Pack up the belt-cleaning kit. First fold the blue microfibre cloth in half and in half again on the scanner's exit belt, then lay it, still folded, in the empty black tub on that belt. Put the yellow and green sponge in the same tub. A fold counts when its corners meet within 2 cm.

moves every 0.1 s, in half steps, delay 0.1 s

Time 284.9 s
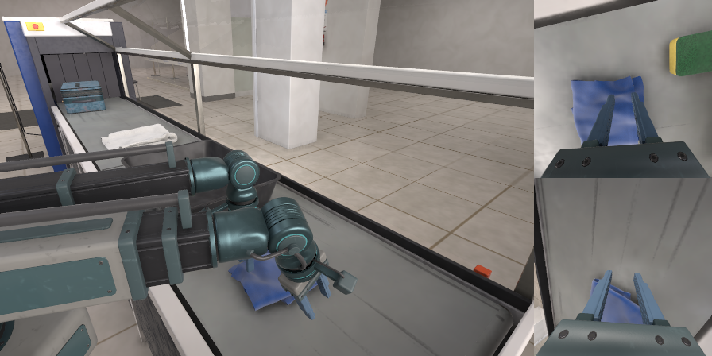C525 R518617358529591529434541437040e475559334 L480622393500600500443500582030e456559383

R500496500
R500496500
hold
hold
hold
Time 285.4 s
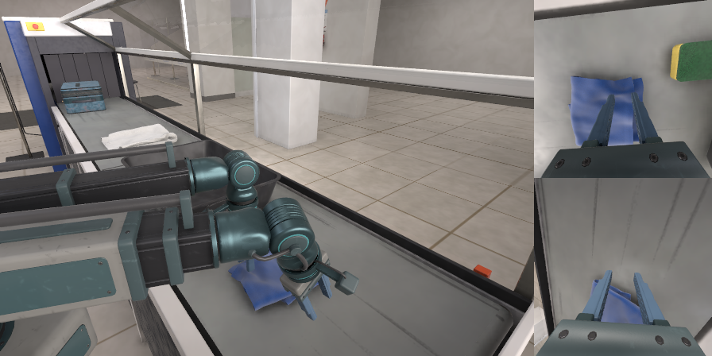C525 R519617359529591529434541437040e475559334 L480622393500600500440500580030e456559383

hold
hold
R499496501
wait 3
R485500510502514506494 L499496514503500495500
R470502521503528513500 L498496528508500491500
R464504526503534516500 L498494537509500489500
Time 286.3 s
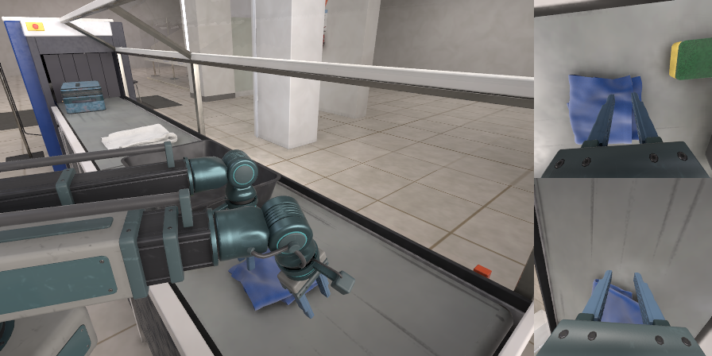C525 R516617361528592527427538444040e474559337 L480622396504600503440500580030e454559385

R466504525503534516500 L499494535508500488500
R466504525503534516496 L499494535508500488500
R466502525502534514500 L499492535511500488500
R467502526502534514500 L501492534511500488500
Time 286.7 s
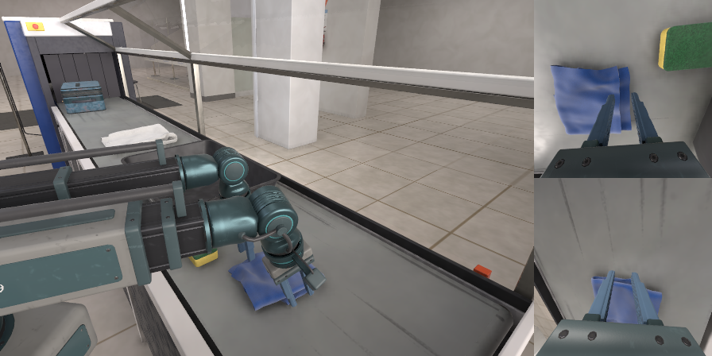C525 R509619367523595522411530466030e470559343 L480622404512599509440500580030e449559388

R466502525502534514500 L501490534508500488500
R466502525502534514500 L499490535508500488500
R466502525501534513500 L499488535509500489500
R466502525501534513500 L499488535509500489500
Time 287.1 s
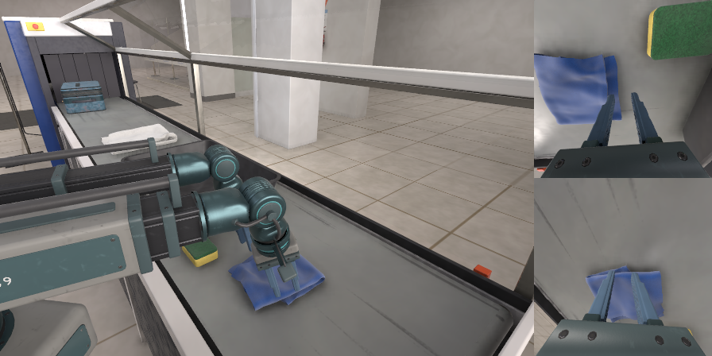C525 R503620371519596518403522487030e468559348 L480620411520597514440500580030e446559390

R467502526501536513500 L499488535509500489500
R467502526501536513500 L498486534508500488500
R466500525499536511500 L499486533509500486500
R466500525499534511500 L501484534511500488500
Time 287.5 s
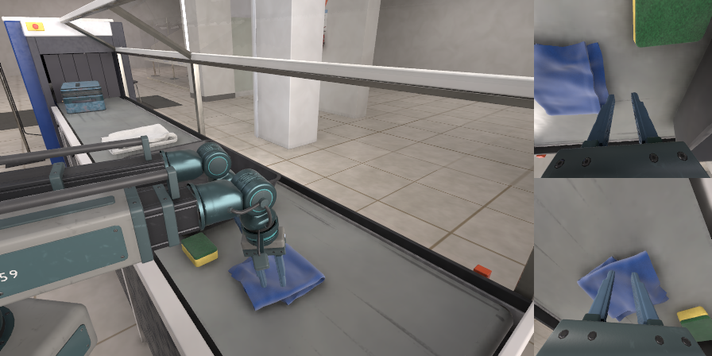C525 R495621378514598513402512517030e464559356 L481618419529593521440500580030e440559394

R466500525499534511500 L499484535509498489500
R466500525498536510500 L499484535508498488500
R466500525498536510500 L499482535508500488500
R467500526498536510500 L499482533509500489500
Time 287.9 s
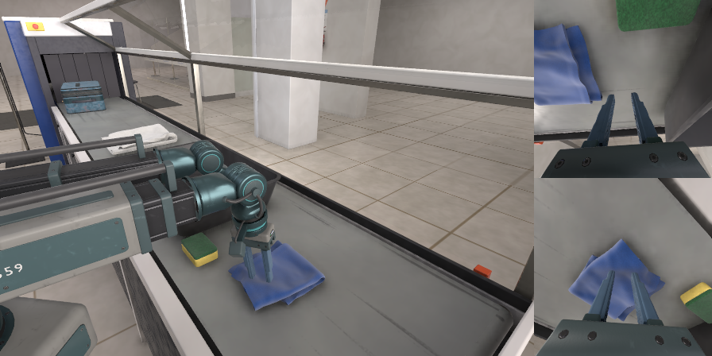C525 R488622383510599509408506539030e462559361 L481616426535590527440500580030e437559396

R467500526498536510500 L499482533509500489500
R466498525497536508500 L499480535509500489500
R466498525497536508500 L499478535508500488500
R466498525497536508500 L501478534508500488500
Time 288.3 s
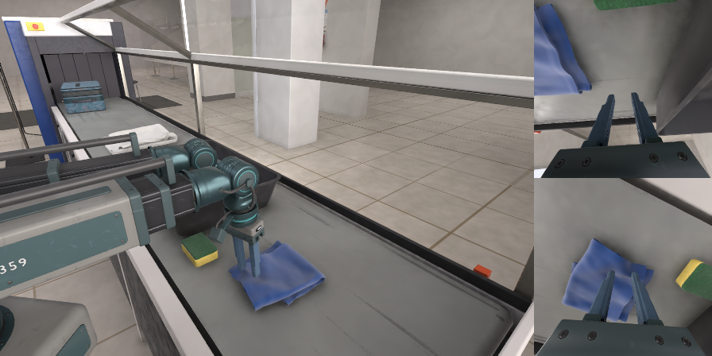C525 R481622389504600504424501565030e459559370 L481612435544584533440500580030e433559401

R467498523495534507500 L499478533509500489500
R473498518497528505500 L498482525508500491500
R482498513498520504500 L497486518505500493500
R490498506
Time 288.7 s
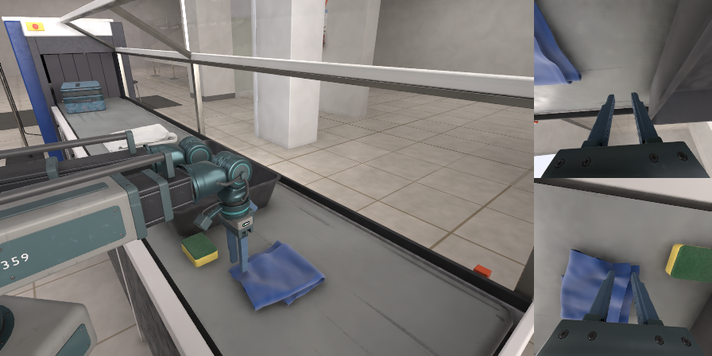C525 R475622393501600501439500579030e457559375 L481609441549579537440500580030e430559404

R496498501499502501500 L499494501501500499500
hold
hold
L499498499
R497506500e499510499 L499506499e500510500
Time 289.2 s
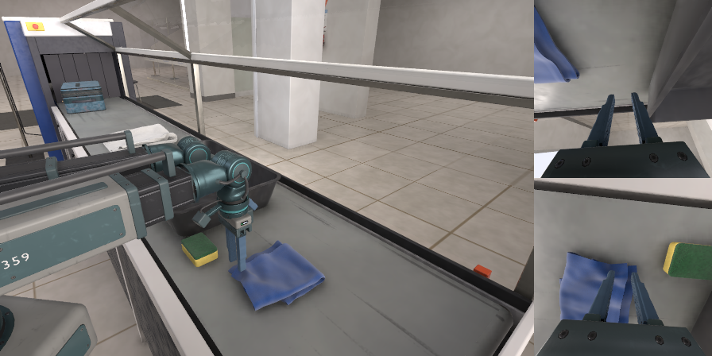C525 R475622394500600500440500580030e457559376 L481609441549579537440500580030e429559404

R497522500e499524499 L499520499e500524500
R499532499e499536499 L499532499e500536500
R499530499e499534499 L499530499e500534500
R499516499e499520499 L499516499e500520500
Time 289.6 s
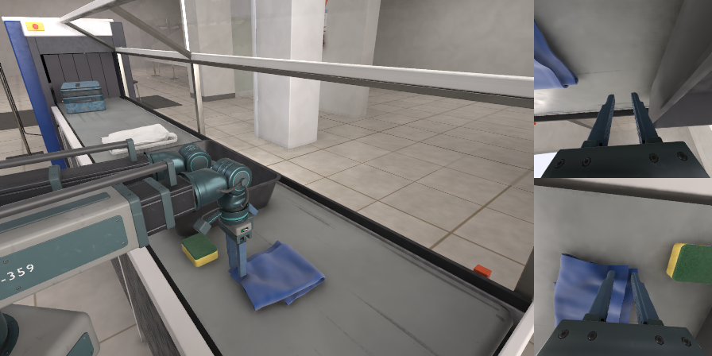C525 R475628394500600500440500580030e457564376 L481614441549579537440500580030e429564404

hold
hold
hold
hold
R499498499500500500490
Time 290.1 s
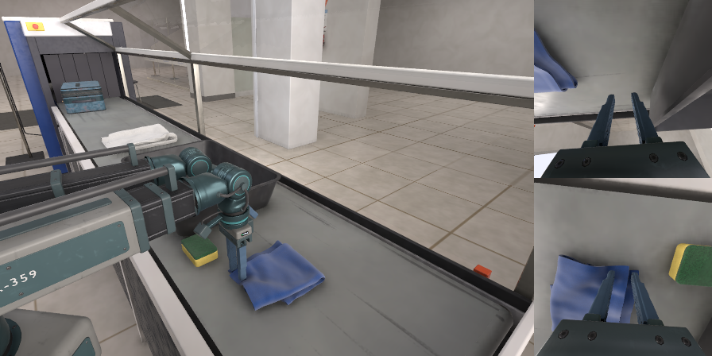C525 R475629394500600500440500580030e457566376 L481616441549579537440500580030e430566404

R499498499500500500490
R499498499501500499490
hold
R497498500500500500490
R497498500500500500490
R499498499500500500493
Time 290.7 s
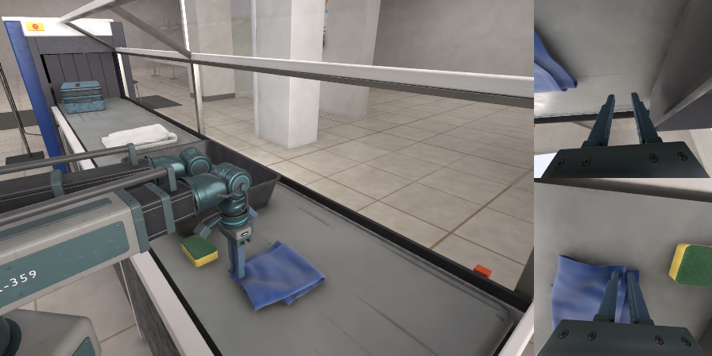C525 R475629394500600500440500580015e456566376 L481616441549579537440500580030e430566404

R499498499500500500495
hold
hold
hold
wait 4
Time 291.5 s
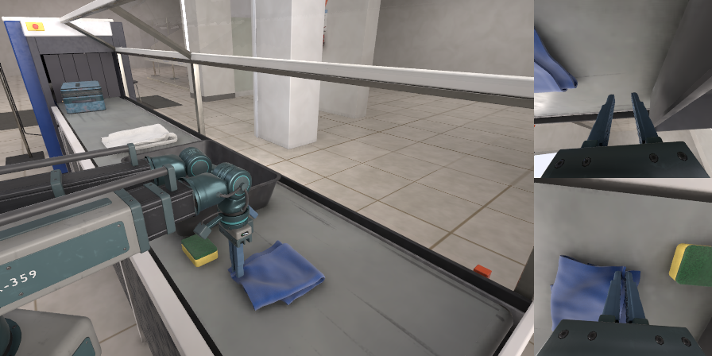C525 R475629394500600500440500580007e456566376 L481616441549579537440500580030e430566404

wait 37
R497494500 L497494500
R497484500e500488500 L497484500e500488500
R499468499e500472500 L499468499e500472500
R499456499e501460501 L499456499e500460500
R499456499e500460500 L499456499e500460500
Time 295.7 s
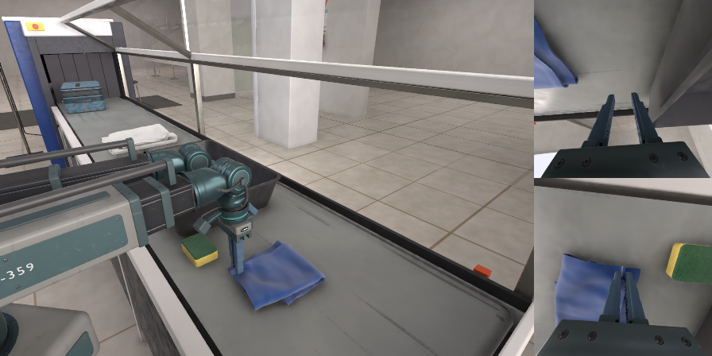C525 R475625394500600500440500580007e456563376 L481612441549579537440500580030e429563404

R499470499e500472500 L497468500e500472500
hold
hold
L499498499
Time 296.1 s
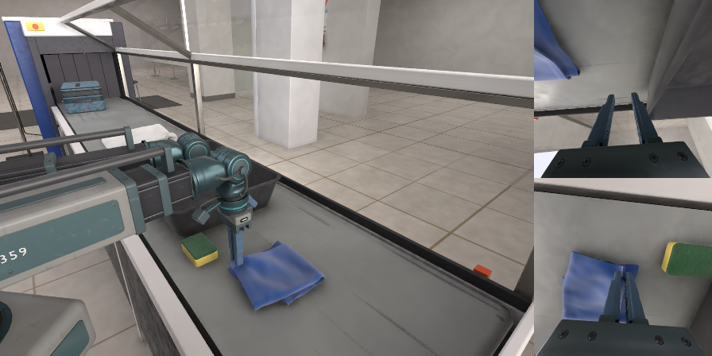C525 R475620394500600500440500580007e456557376 L481607441549579537440500580030e429557404

hold
hold
R509496489507500505500 L493512471492500509500
R523494477515500511500 L488528444486500520500
R529492472519500513500 L487532431481500524500
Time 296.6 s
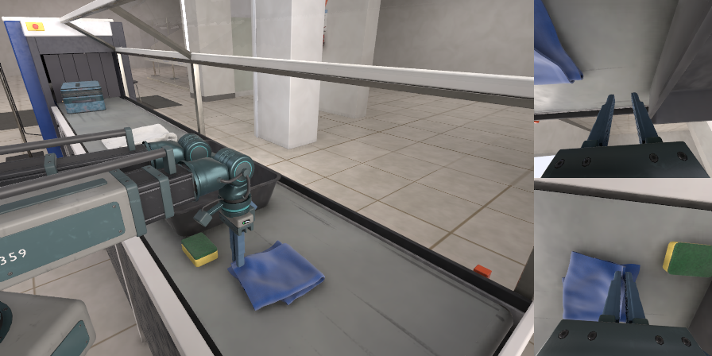C525 R477620392498600504440496580007e458557374 L481609437546582534440500580030e430557403

R529492472519500513500 L484530434481500524500
R529490472518500514500 L484528431480500526500
R530486471519500515500 L485524428480500526500
R529484472519500515500 L485520428478500527500
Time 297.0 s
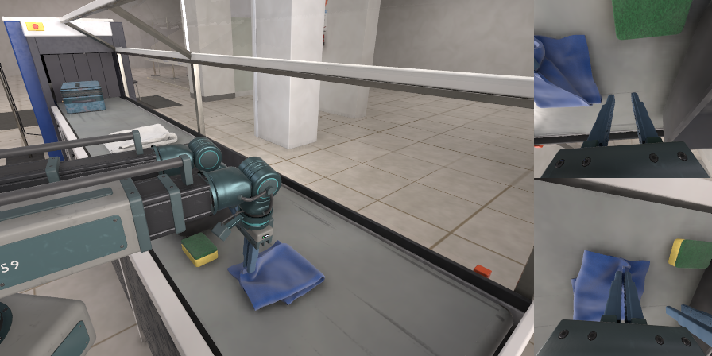C525 R484619386486597520441476577004e471558360 L477617421527594520440500580030e438558395

R529480469518500514500 L483516427480500529500
R530478471520500514500 L483512427480500529500
R530478471520500514500 L485508428480500526500
R524480476515500511500 L487504442483500520500
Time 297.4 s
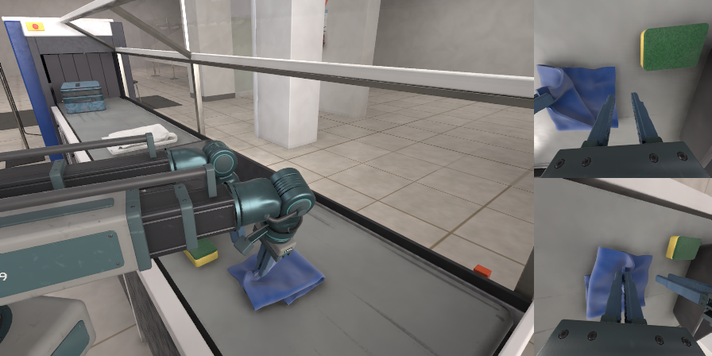C525 R490615380477592532445461573004e480557352 L475620407510599508440499580030e445557391

R515484484509500508500 L491500460488500516500
R506490492505500503500 L494498481
R500494497501500501500 L498498494
hold
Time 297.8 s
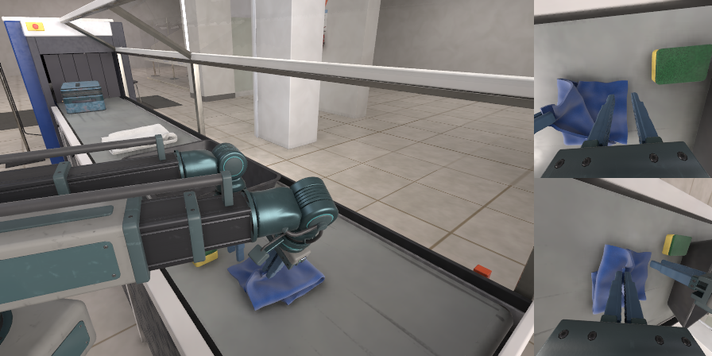C525 R493613377472588538447453570004e486557345 L473620400500600501440499580030e450557389

hold
hold
R499506499e500510500 L497506500e501510501
R499522499e500526500 L499522499e501526501
R497538500e500538500 L499538499e501538501
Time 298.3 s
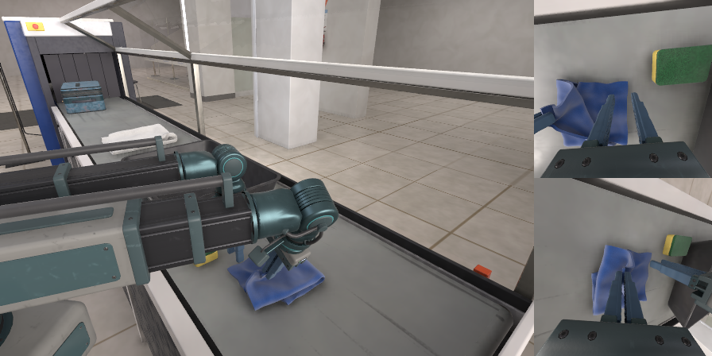C525 R493615377472588538447453570004e487560345 L473623400500600501440500580030e450560389

R497542500e500544500 L500542500e501544501
R499534499e501538499 L497534500e501538501
R500516500e501520499 L497516500e501520501
hold
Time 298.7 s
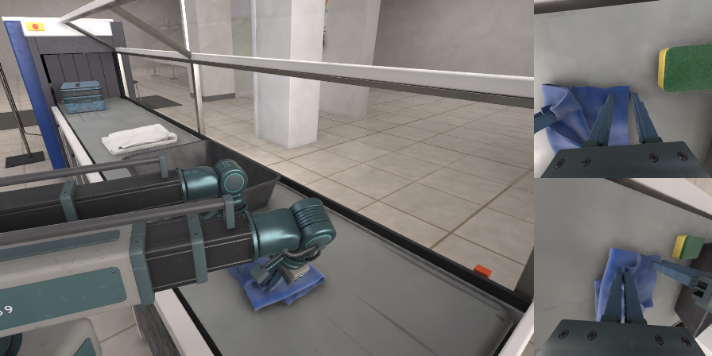C525 R493623377472588538447453570004e487567345 L473630400500600501440500580030e450567389

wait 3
L499498499
R499498499 L499500499
R499500499
hold
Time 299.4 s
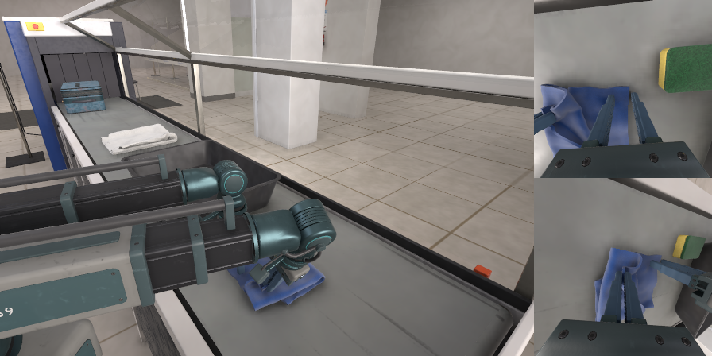C525 R493623377472588538447453570004e487567345 L473630400501600501440500580030e450567389

hold
L497498500500500500490
L497498500500500500490
L497498500499500501490
hold
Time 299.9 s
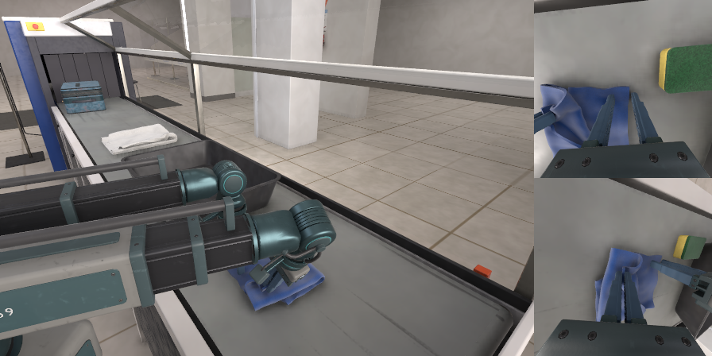C525 R493623377472588537447453570004e487568345 L473630400501600500440500580030e450568389

hold
L499498501501500501490
L497498503501500501490
L497498503501500501490
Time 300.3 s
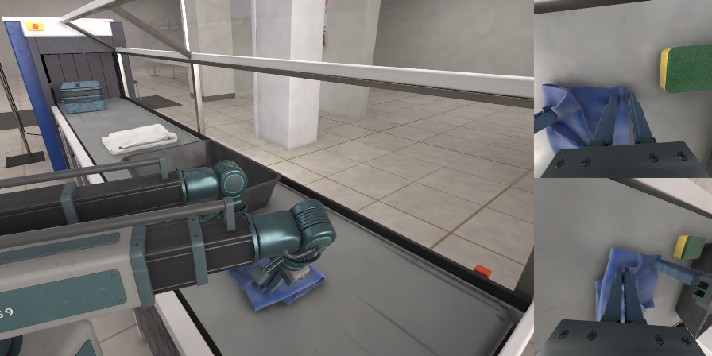C525 R493623377472588537447453570004e487568345 L473630399501600499440501580021e450568389

L497498503503500500490
hold
L497498503501500501494
L497498503501500501494
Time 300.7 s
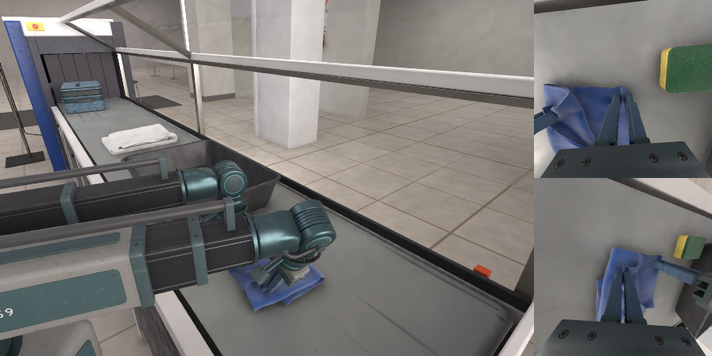C525 R493623377472588537447453570004e487568345 L474630399501600500440500580011e450568389

L497498503501500501494
hold
hold
hold
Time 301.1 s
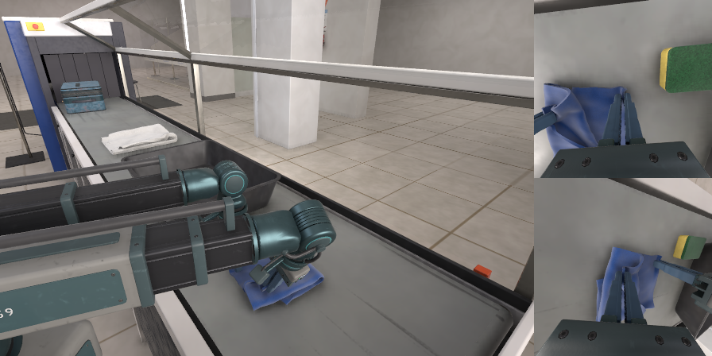C525 R493623377472588537447453570004e487568345 L473630399500600500440500580005e450568389

hold
hold
L497498503500500500490
hold
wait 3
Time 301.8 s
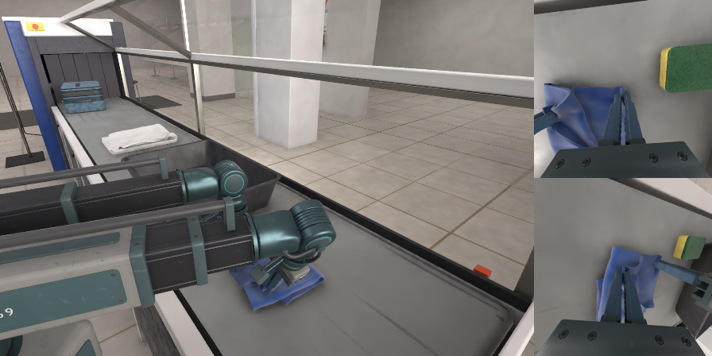C525 R493623377472588537447453570004e487568345 L473630399501600500440501580004e450568389

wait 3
R497496500 L497496503
R497486500e501490499 L497486503e501490499
R497468500e501472499 L497470503e501472499
R499452499e503460497 L497454500e501460499
R499446499e503454497 L497446500e501454499
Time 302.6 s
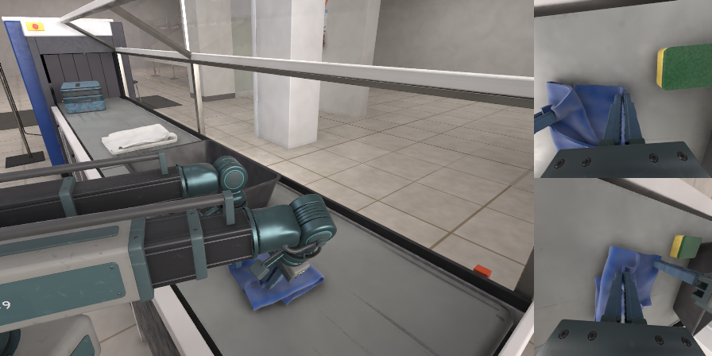C525 R493619377472588538447453570004e487565345 L473627400500600500440500580004e450565389

R499450501e501454499 L499450499e501454499
R499460501e500464500 L499460499e501464499
hold
R499494499
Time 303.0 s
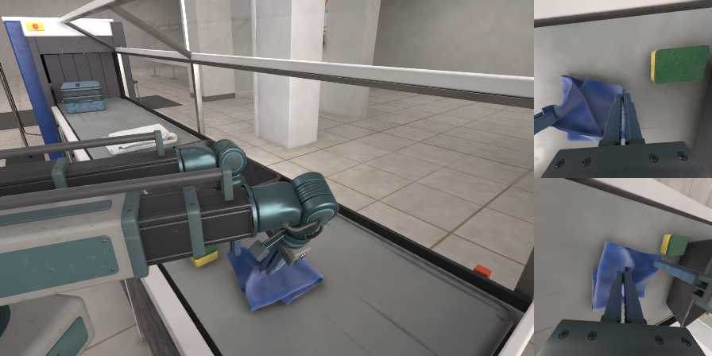C525 R493611377472588538447453570004e487556345 L473618400500600500440500580004e450556389

hold
hold
hold
R521500503502504485500 L515494516509500489500
R542504505506506471500 L531492532518500478500
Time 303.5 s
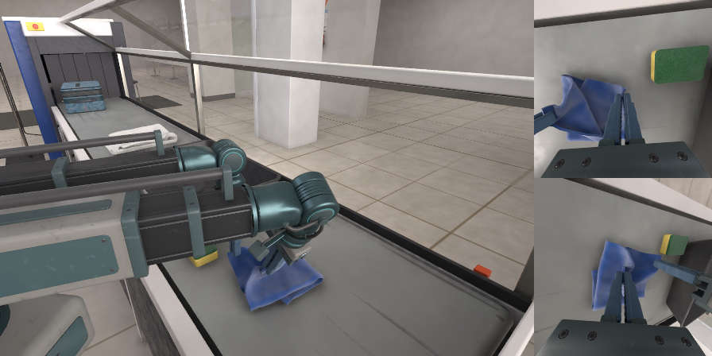C525 R494611377473589538446454570004e486555345 L474618400501600501440500580004e450555389

R551502506506508465500 L536488538522500473500
R552498505508508464500 L537484536520500471500
R552492505508508464500 L536478535520500471500
R552486505508508464500 L533474535522500473500
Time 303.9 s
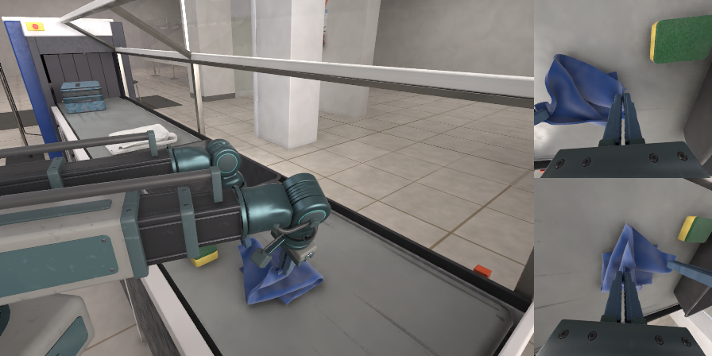C525 R504612379495590543441463571004e483555343 L481617407518597513440500580004e447555388

R552480505508508464500 L533470535522500473500
R552474502509508465500 L533464535520500471500
R551468500509508465500 L532460533520500471500
R550464499511508464500 L529456533522500473500
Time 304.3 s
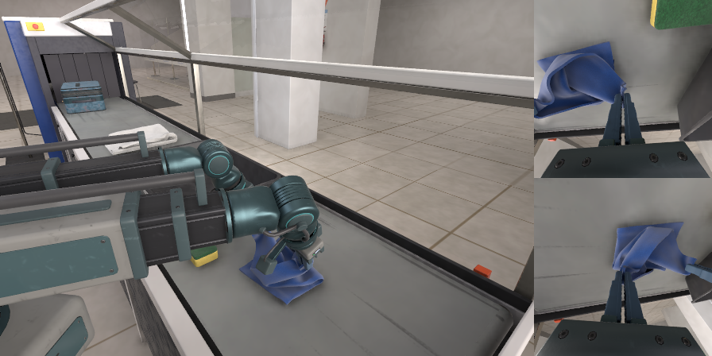C525 R515609379521585548437474573004e478555341 L489611415537589527440500580004e443555387

R550458499511508464500 L528452531523500472500
R550454499512508465500 L526448530522500470500
R550448499512508465500 L526444530520500471500
R551444497512508465500 L526440530520500471500
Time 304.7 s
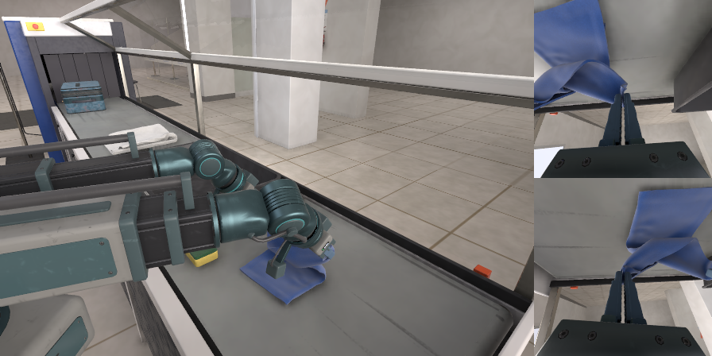C525 R527601379544573552436485575004e475555339 L495602422554574540440500580004e439555385

R550440496512508465500 L526436530522500470500
R550436496513508467500 L525434528523500472500
R549432494515506465500 L524430527523498472500
R547430496513506467500 L521430524520500471500
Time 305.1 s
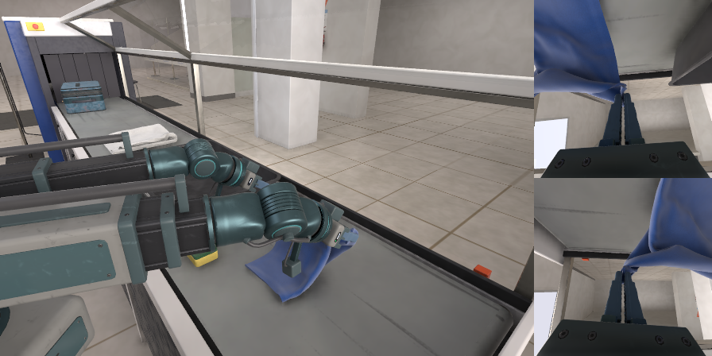C525 R538590379563555555437494578004e474555337 L501590428567555550440500580004e437555386

R536442495512506474500 L516442518516500478500
R524458497508504482500 L509458513511500485500
R511474498505502490500 L504476507506500492500
hold
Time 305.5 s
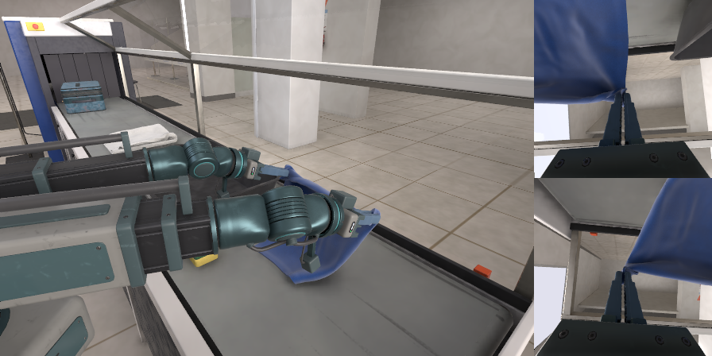C525 R547578378574536556440499580004e476555336 L505578433575536556440500580004e436555387

L497494500
hold
hold
R499494499 L499494499
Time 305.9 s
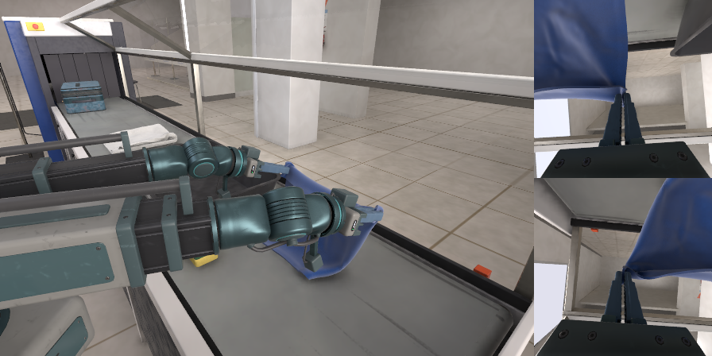C525 R547578378575536556440500580004e475555336 L505578433575535556440500580004e436555387

R499484499e500488500 L497484500e503488500
R497470500e500474500 L497470500e501474499
R497454500e500462500 L497456500e500462500
R497444500e499456499 L499444499e501456499
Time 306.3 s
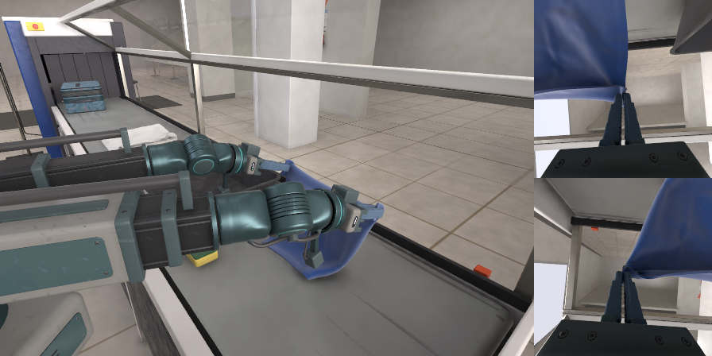C525 R547574378574536556440499580004e475550336 L505574433575536556440500580004e436550387

R499438499e499454499 L499438499e499454499
R499442499e499456499 L497440500e499456499
R499444499e500456500 L497444500e500456500
R497444500e500456500 L497446500e501456499
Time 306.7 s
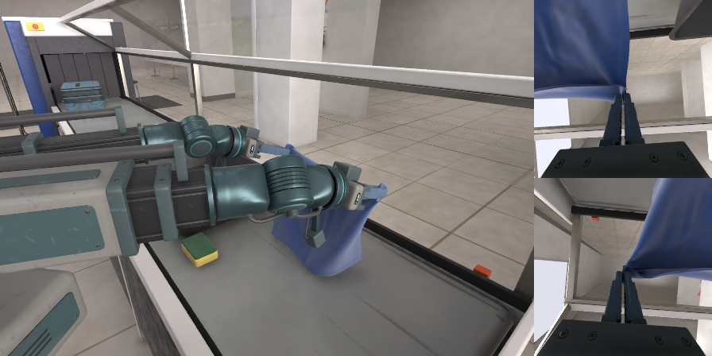C525 R547564378575534557440499580004e475542336 L505564433575534556440500580004e436542386

R497444500e500456500 L499446499e501456499
R499446499497500503500e500456500 L499446499e501456499
R499450499e501456499 L497450500e503456500
R499460499e503456500 L497460500e504456502
